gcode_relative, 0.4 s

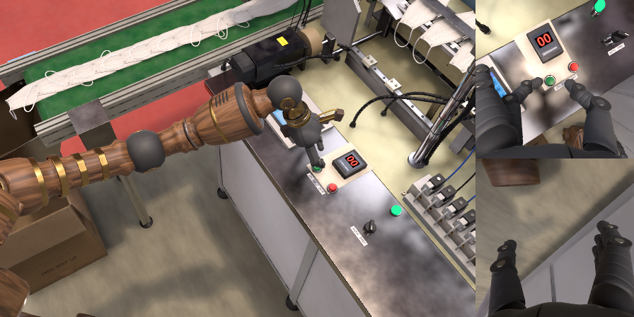R 96 -306 302, 10 -7 -99, 99 3 10, 126, tips 0 -75 145, 23 74 147, 0 74 147, -23 74 147. L 682 641 923, 46 1 -89, 19 -98 9, 36, tips 0 26 146, 23 -99 133, 0 -27 148, -23 -99 133. Camera 643 19 1871, -14 50 -85, 97 26 -1

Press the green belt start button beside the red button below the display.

T2 G91 G1 X0.0 Y0.0 Z0.0 A0.0 B0.0 C0.0 S0.5
T2 M100 (thumb) 0.0 -47.3 -16.3
T2 M100 (index) 0.0 65.0 12.2
T2 M100 (middle) 0.0 12.0 5.0
T2 M100 (ring) 0.0 65.5 12.2
